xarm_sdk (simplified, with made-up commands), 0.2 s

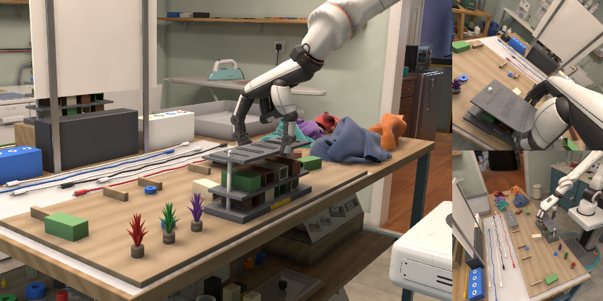R 519 54 993, 0 -1 -100, 100 1 0, 79, tips 21 17 177, 33 117 178, 9 118 178, -15 60 79, -31 59 72. Base. Camera -74 975 1233, 59 -78 -23, -79 -61 3
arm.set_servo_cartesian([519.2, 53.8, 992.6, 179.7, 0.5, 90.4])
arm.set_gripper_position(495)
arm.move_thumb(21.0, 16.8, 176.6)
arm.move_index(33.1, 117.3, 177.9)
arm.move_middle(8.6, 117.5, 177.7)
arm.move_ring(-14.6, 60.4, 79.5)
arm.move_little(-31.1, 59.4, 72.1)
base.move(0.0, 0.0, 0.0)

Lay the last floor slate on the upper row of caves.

arm.set_servo_cartesian([518.7, 54.4, 993.6, 179.6, 0.5, 90.5])
arm.set_gripper_position(401)
arm.move_thumb(22.1, 41.3, 173.6)
arm.move_index(32.4, 105.1, 177.0)
arm.move_middle(8.7, 105.8, 175.7)
arm.move_ring(-14.8, 60.1, 79.8)
arm.move_little(-30.3, 59.0, 72.5)
base.move(-0.1, 0.0, 0.0)
